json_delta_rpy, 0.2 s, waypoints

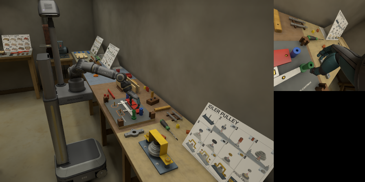R 375 -535 130, -1 1 -100, 50 -87 -2, 42, tips 13 12 105, 18 67 105, 4 66 106. Base. Camera -92 -1558 765, 39 82 -42, 91 -42 2

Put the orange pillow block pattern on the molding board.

{"arm": {"position": {"x": 0.7, "y": 7.2, "z": 6.6}, "rotation": {"roll": 0.0, "pitch": 0.0, "yaw": 1.5}, "grip": 0.53, "thumb": {"thumb_x": 0.1, "thumb_y": -0.8, "thumb_z": 0.0}, "index": {"index_x": 0.0, "index_y": 0.1, "index_z": 0.0}, "middle": {"middle_x": 0.0, "middle_y": 0.1, "middle_z": 0.0}}, "base": {"forward": 0.1, "left": 0.0, "turn_left": 0.0}}
